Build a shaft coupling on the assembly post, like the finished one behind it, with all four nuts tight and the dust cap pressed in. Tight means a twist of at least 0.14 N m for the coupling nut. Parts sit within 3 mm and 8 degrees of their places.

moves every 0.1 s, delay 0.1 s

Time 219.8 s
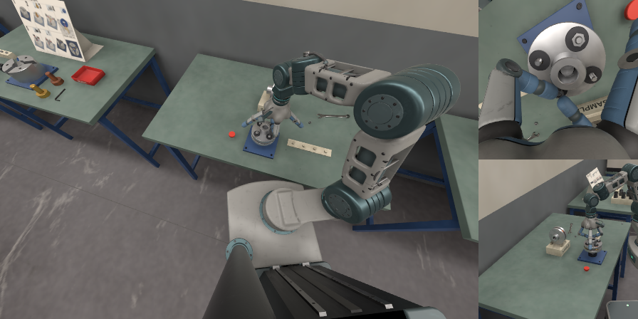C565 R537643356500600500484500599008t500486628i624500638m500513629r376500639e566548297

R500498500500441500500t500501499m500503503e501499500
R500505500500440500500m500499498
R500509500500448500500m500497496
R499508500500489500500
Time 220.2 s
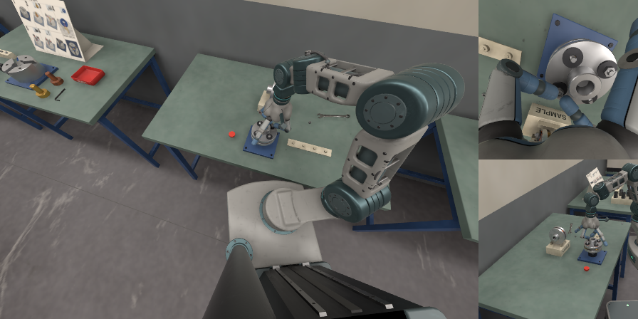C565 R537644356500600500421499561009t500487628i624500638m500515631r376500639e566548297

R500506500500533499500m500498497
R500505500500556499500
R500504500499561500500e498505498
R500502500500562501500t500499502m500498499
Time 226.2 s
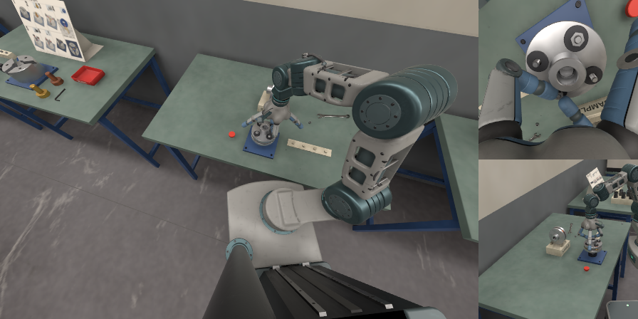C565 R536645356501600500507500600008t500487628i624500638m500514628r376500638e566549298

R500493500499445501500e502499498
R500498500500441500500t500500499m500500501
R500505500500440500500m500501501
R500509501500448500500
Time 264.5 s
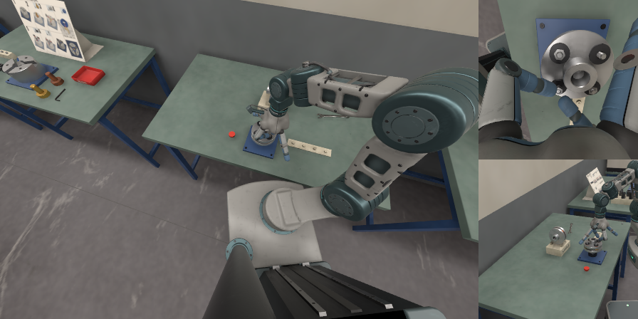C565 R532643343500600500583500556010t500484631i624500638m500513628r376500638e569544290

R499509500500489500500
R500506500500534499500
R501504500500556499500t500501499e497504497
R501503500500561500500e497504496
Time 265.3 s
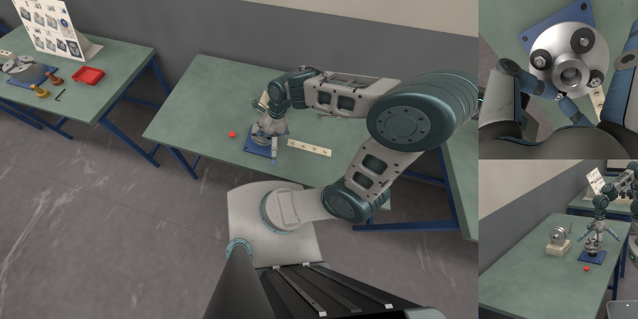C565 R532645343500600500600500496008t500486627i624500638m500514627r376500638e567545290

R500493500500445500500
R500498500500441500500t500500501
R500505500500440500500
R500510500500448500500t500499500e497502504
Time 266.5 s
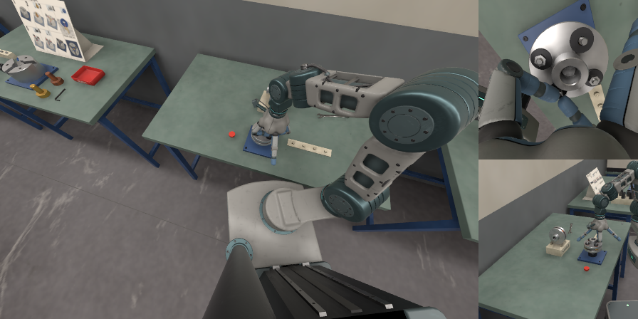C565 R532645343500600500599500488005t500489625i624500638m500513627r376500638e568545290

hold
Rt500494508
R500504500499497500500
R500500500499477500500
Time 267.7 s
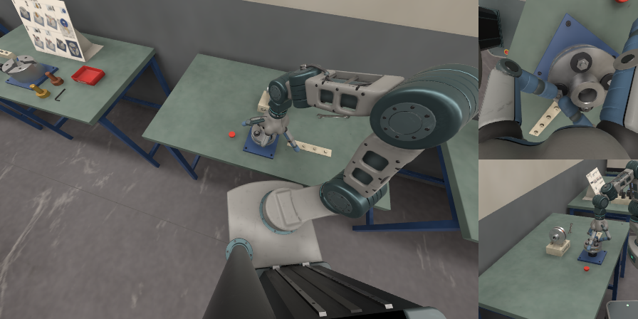C565 R532646343500600500556500583008t500486628i624500638m500513628r376500638e568544291

R500502500500561500500m500499500
R501501500500561500500t500501500e498504496
R501498500500553500500
R501494500500513500500t500502500m500498500
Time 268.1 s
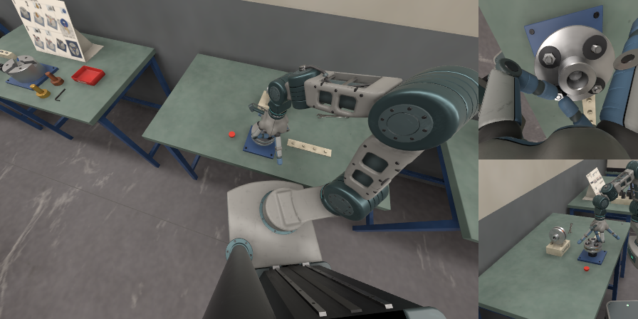C565 R532646343500600500600500505009t500486627i624500638m500514628r376500638e567545290

R501491501500468500500
R500493501500445500500
R500498500500441500500m500501500
R500505500500440500500t500499500m500501500
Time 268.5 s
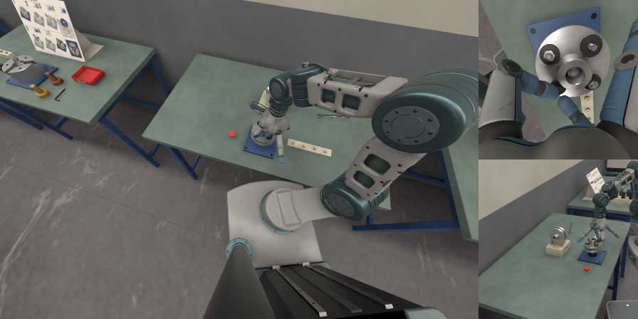C565 R532643343500600500593500537005t500488627i624500638m500512628r376500638e568544290

R500510500500448500500
R500509500500489500500
R500507500500533499500t500498503e495504500
R501506500500556499500e495505498
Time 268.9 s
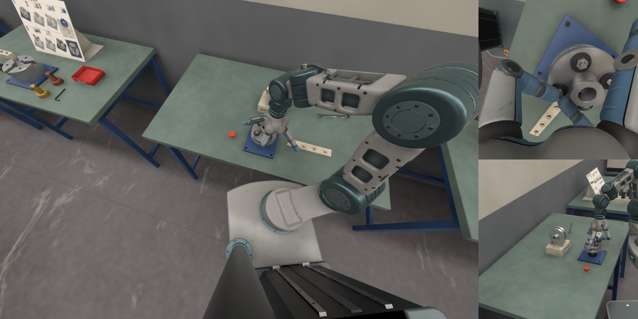C565 R532645343499600500562500578005t500489624i624500638m500513627r376500638e568544291

R501505500500561500500t500497506e496504499
R501504500499562500500e497503499
R501502500499554500500t500496507
R501498500500513500500t500495507
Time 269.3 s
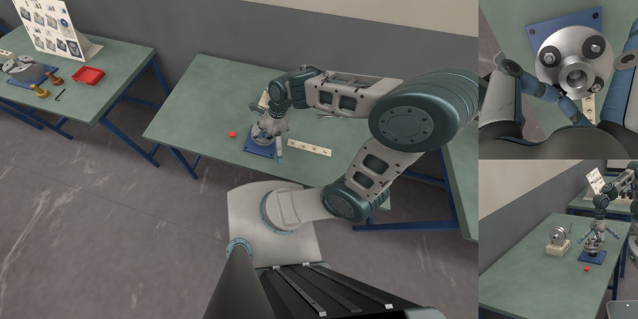C565 R532645343500600500599500514005t500489624i624500638m500513627r376500638e567545290

R501494501500468500500t500495507
R500495500500445500500
R499499500500440500500t500499501
R500505500500440500500t500502497
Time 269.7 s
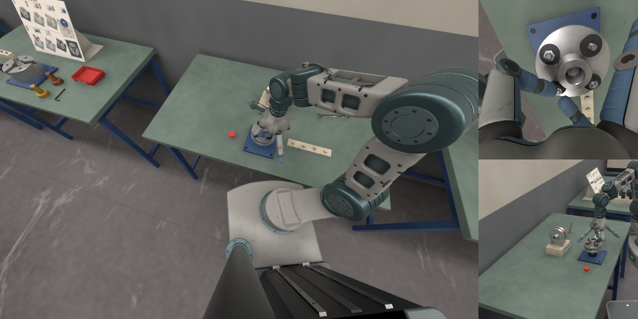C565 R532643343500600500588500547010t500484631i624500638m500513628r376500638e569544290

R500509500500448500500
R500508500500489500500t500502497
R500505500500533499500e496504499
R500504500500556499500t500501499
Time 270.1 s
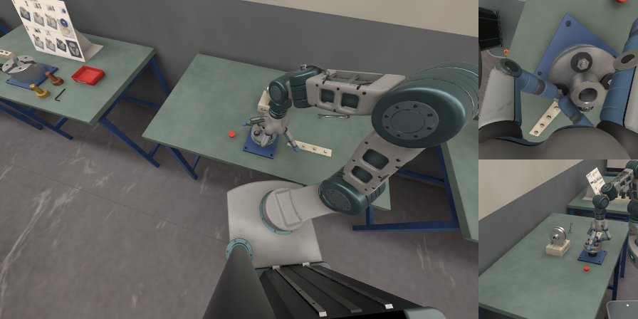C565 R532646343500600500562500578008t500486628i624500638m500513627r376500638e568545291

R500503500500562500500
R500501501500562500500
R500499501500553500500t500502500
R501495500500512500500
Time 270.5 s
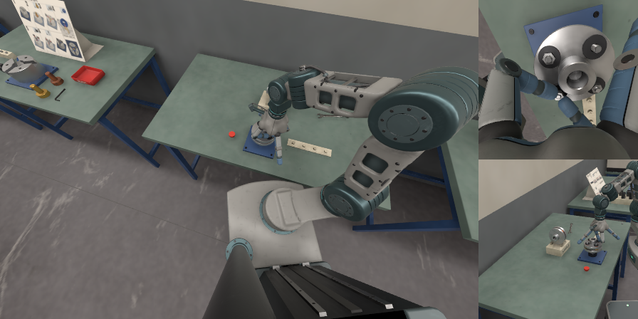C565 R532645343500600500600500504008t500486627i624500638m500513627r376500638e567545291

R501491500500468500500m500499501
R501493500500446500500
R500498501500441500500
R500505500499440500500t500499500e498501503
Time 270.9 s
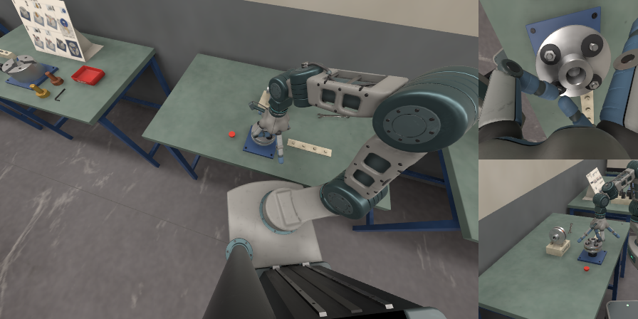C565 R532643343500600500589500546006t500488627i624500638m500513628r376500638e569544290

R499509500500448500500
R500508500500489500500
R501507500500533500500
R501507500499556500500t500498504
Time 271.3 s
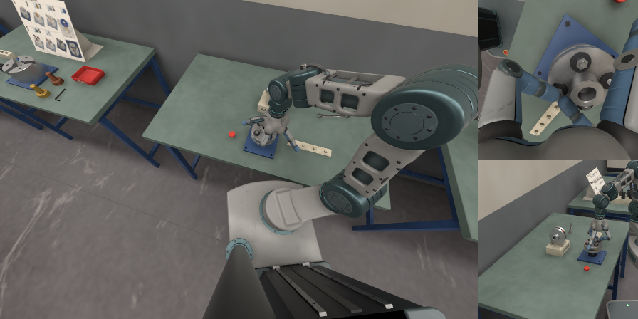C565 R532645343500600500562500578005t500489624i624500638m500513627r376500638e568544291

R500506500499561500500t500497505
R500504500499562499500t500497506m500501501
R500502500500553499500t500496507e497503496
R500498500500512500500t500495507
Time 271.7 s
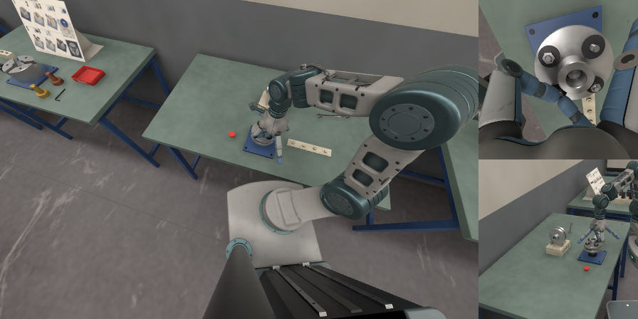C565 R532645343500600500599500514004t500489624i624500638m500512627r376500638e568545291

R500494500500468500500t500495508
R500495501500445500500t500495506
R500499500500441500500t500499501
R500504499500440500500t500502497
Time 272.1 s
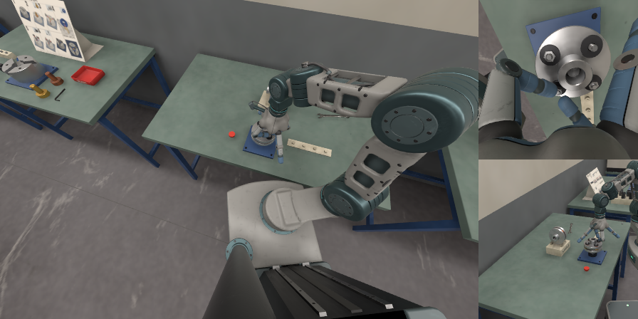C565 R532643343500600500588500547010t500484632i624500638m500513627r376500638e569544290

R500509500500448500500t500503496
R500509501500489500500
R500506500500533500500t500501498e496503500
R500504500500556499500e496504497
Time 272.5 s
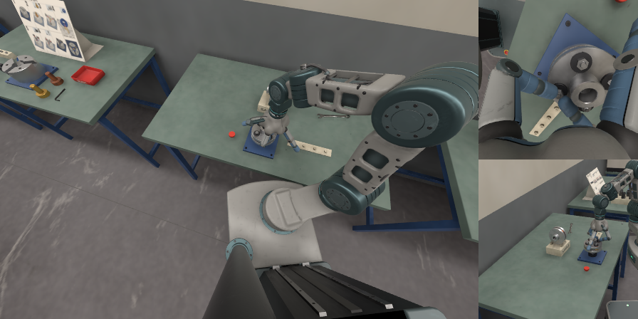C565 R532646343500600500556500583008t500486628i624500638m500513627r376500638e568544292

R500503500500561499500e496504498
R500501501500562500500t500501500
R501499500500554501500
R501495500500513500500m500499502
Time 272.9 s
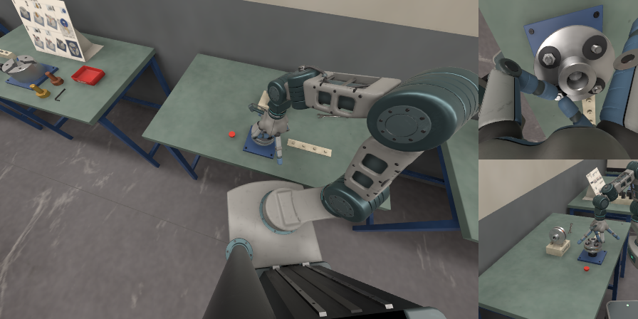C565 R532646343500600500599500514008t500486627i624500638m500514627r376500638e567545291

R501491500500468500500m500499501
R500493500500445500500
R500498500500440500500
R500505501500440500500m500500499
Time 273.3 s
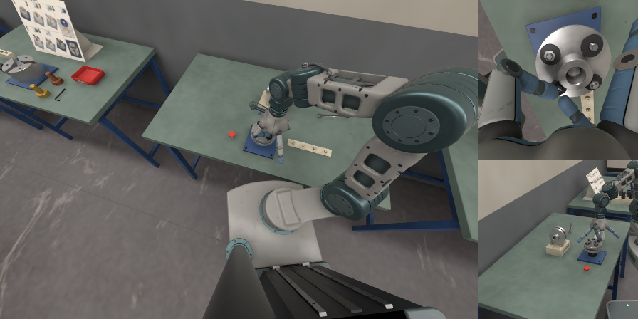C565 R532643343500600500593500537007t500487627i624500638m500513628r376500638e568544290

R500509501500448500500
R500509500500489500500e495503503
R500507500499534499500t500498503e495504500
R501506500499557499500
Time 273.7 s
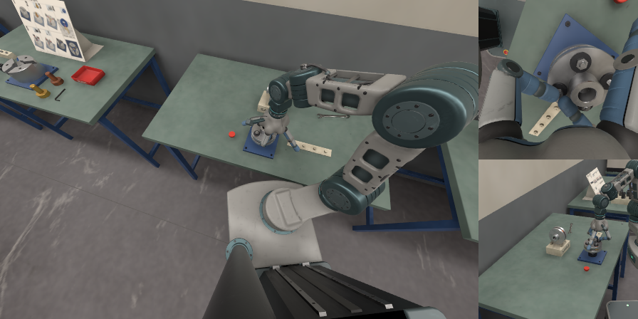C565 R532645343499600500556500583005t500489624i624500638m500513627r376500638e568544291

R501505500500561500500t500497506m500500501
R501504500500561500500t500496506
R501503500500557500500t500496507
R500503500499537500500t500495507m500500501
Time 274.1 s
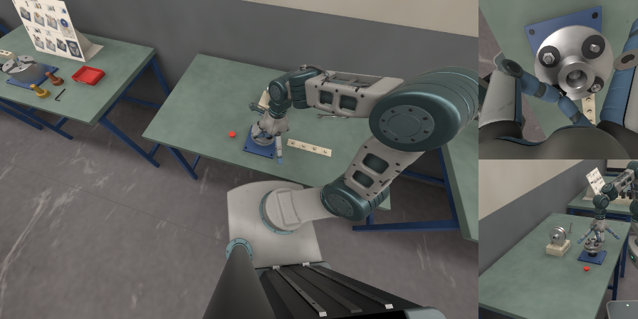C565 R532645343500600500599500514005t500489624i624500638m500513627r376500638e568545291

R500503500500515500500t500495508
Rt500494508m500500501
Rt500494508
R500503500499497499500t500493508m500500499
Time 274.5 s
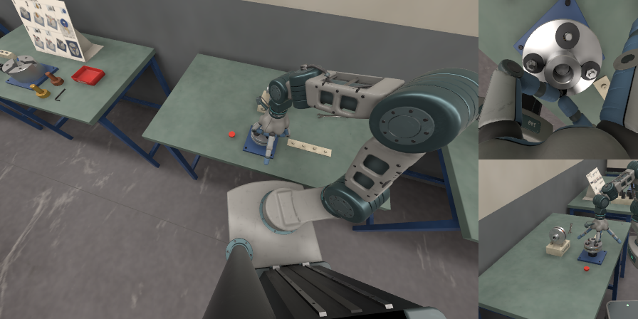C565 R532645343499600501598501482005t500489625i624500638m500513628r376500638e568545290

R500499500499476499500t500493508m500500499
R500495500500454500500t500493508
R500496500500443500500t500494507
R500499500500440500500t500501499e499500501
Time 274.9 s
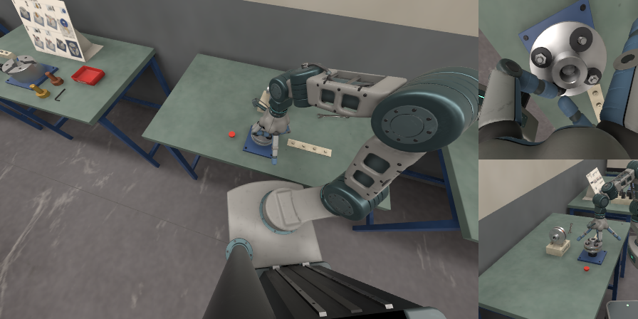C565 R532643343499600500597501526011t500483633i624500638m500513627r376500638e569544290

R500505500500440499500t500504495
R500509500500448500500t500504494
R499509501500489500500t500503496
R500506500500534500500
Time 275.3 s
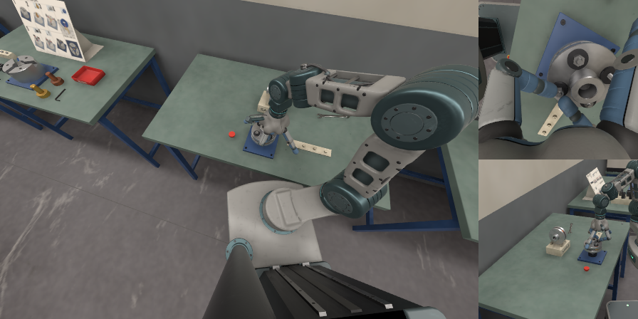C565 R532645343500600500554500584008t500486629i624500638m500513627r376500638e568544291

R500503500500557500500m500500501
R500502500500561500500
R500501500500561500500e497504496
R501499500500553500500
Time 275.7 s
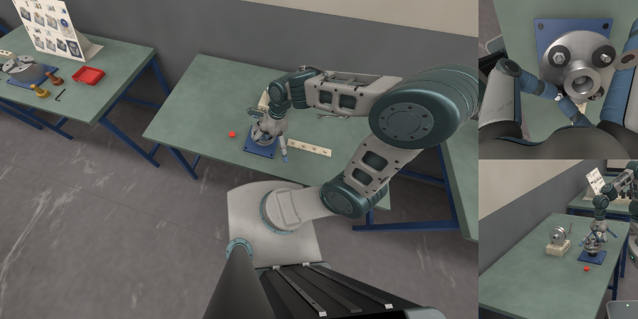C565 R532646343500600500594500535008t500486627i624500638m500513627r376500638e568545291

R501495500500513500500
R501491501499468500500t500502500
R500493501500445500500
R500498500500440500500t500501500
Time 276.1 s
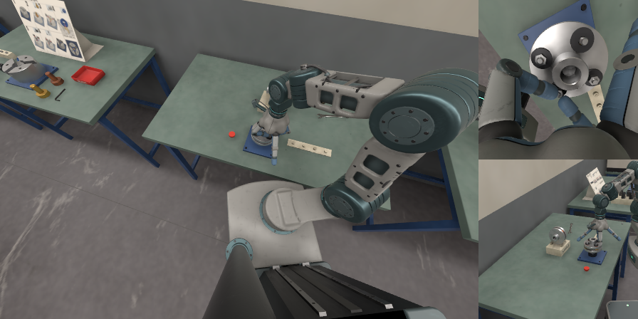C565 R532643343500600500597500526007t500488628i624500638m500513628r376500638e568544290

R500505500500440500500t500499500
R500509500500448500500
R500509500500489500500
R500507500500534499500e495504500
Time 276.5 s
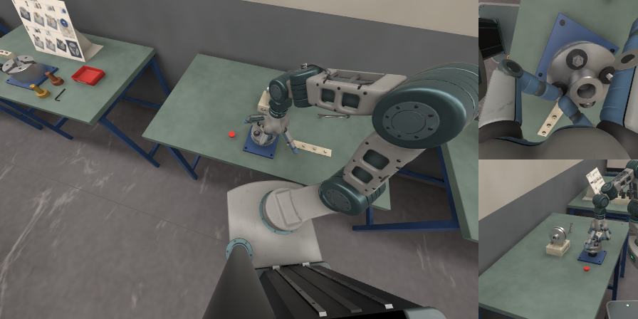C565 R532645343499600500554500584005t500489625i624500638m500513628r376500638e569544291

R501506500500557499500t500497504e495505498
R501506500500561500500t500497505e497504498
R501504500499561500500t500496506e498503498
R501502500499553500500t500496507
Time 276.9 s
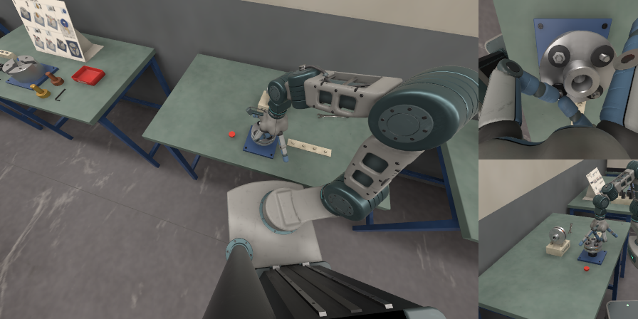C565 R532645343500600501593500535005t500489623i624500638m500513627r376500638e568545291

R501498500500513500500t500496508
R500494500500468500500t500496507
R500495500500445500500t500496506
R500499500500441500500t500499501
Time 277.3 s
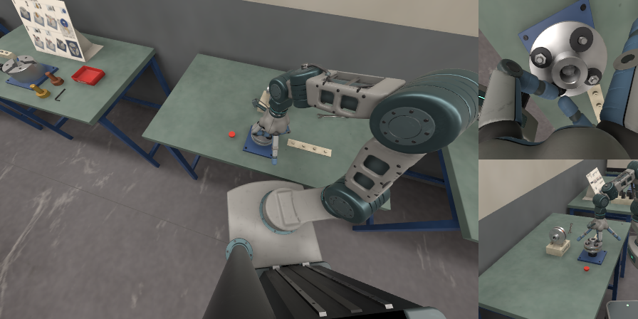C565 R532644343500600500599500516008t500486630i624500638m500513628r376500638e568545290

R500504500500440500500t500502497
R500509500500448500500t500502496
R500509500500489500500t500502497
R500506500500533499500e496504500
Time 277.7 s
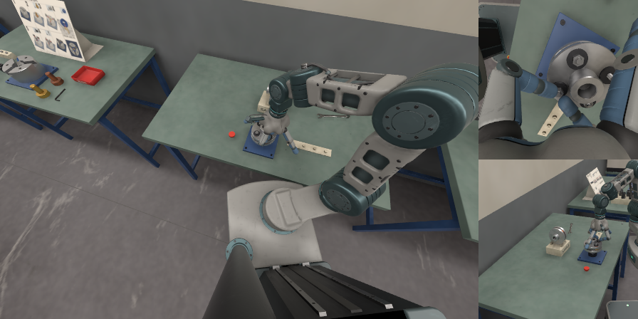C565 R532646343499600500552500585007t500486628i624500638m500513627r376500638e568544292

R500504500500556499500e496504498
R500503500500561500500e497503498
R500502501500562500500
R501499501500554500500
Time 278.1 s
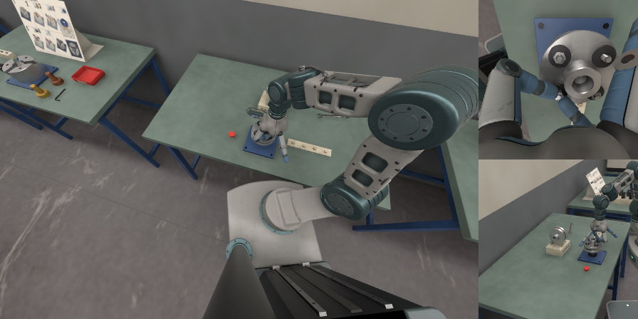C565 R532646343500600500593500536007t500487627i624500638m500513627r376500638e567545291

R501495501500513500500t500501500
R501492500500468500500m500500501
R500493500500445500500
R500498500500440500500
